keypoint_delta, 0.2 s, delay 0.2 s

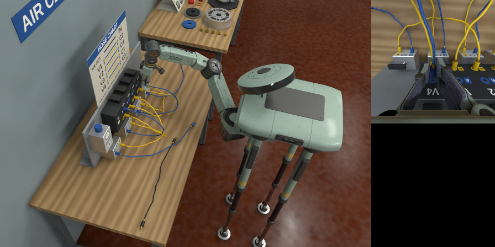R -167 1294 1381, -19 98 5, -26 0 -97, 15. Base. Camera 1528, 3 76 64, 100 -4 0

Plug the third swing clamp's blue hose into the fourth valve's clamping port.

R486499504497501486504501514
